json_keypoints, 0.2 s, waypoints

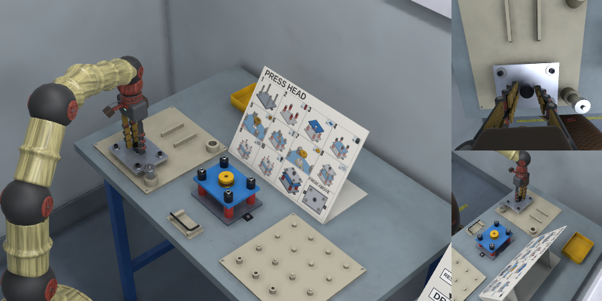R 625 216 55, -1 0 -100, -21 -98 0, 41. Base. Camera -514 -1050 1470, 59 47 -65, 62 -79 -1
{"arm": {"points": [626.1, 216.1, 174.7, 631.8, 245.7, 54.6, 619.0, 186.4, 54.7]}, "base": [0.0, 0.0, 0.000]}

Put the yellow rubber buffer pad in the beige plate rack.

{"arm": {"points": [625.7, 216.0, 174.5, 632.1, 248.3, 54.5, 618.1, 183.5, 54.6]}, "base": [-0.2, -0.2, 0.000]}
